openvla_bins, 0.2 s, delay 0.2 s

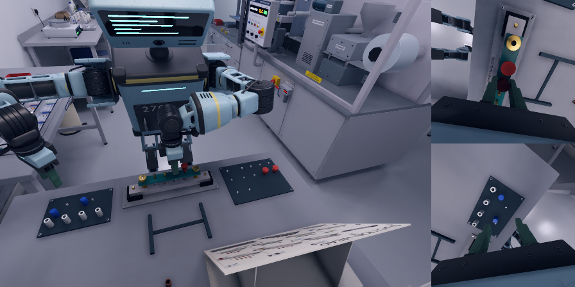R -500 107 624, -5 77 63, -88 -33 33, 52. L -148 89 741, -6 77 63, 31 61 -72, 24. Base. Camera 657, 6 -77 -63

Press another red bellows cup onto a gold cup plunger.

128 128 128 128 128 128 121 128 128 128 128 128 128 42 128 128 128
